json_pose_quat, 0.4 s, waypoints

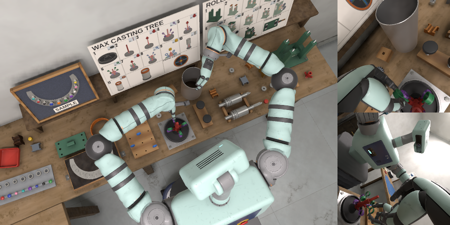R 500 -125 234, -14 48 -86, -74 52 42, 17, tips 13 19 104, 13 60 106, 5 37 62. L 452 3 115, -55 -2 -83, -83 15 54, 9, tips 13 -23 104, 13 -53 105, 6 -36 60. Base. Camera 139 158 1337, 26 -11 -96, -40 -92 0
{"right": {"position": [0.500, -0.125, 0.234], "rotation": [0.039, -0.414, 0.872, 0.257], "gripper": 0.017, "thumb": [0.013, 0.019, 0.104], "index": [0.013, 0.060, 0.106], "middle": [0.005, 0.037, 0.062]}, "left": {"position": [0.452, 0.003, 0.115], "rotation": [0.224, 0.624, -0.726, -0.181], "gripper": 0.009, "thumb": [0.013, -0.023, 0.104], "index": [0.013, -0.053, 0.105], "middle": [0.006, -0.036, 0.060]}, "base": [0.000, 0.000, 0.000]}

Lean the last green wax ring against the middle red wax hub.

{"right": {"gripper": 0.018, "middle": [0.005, 0.037, 0.063]}, "left": {"position": [0.453, 0.004, 0.114], "rotation": [0.224, 0.624, -0.727, -0.181], "gripper": 0.005, "thumb": [0.013, -0.026, 0.104], "index": [0.013, -0.052, 0.105], "middle": [0.005, -0.036, 0.060]}}
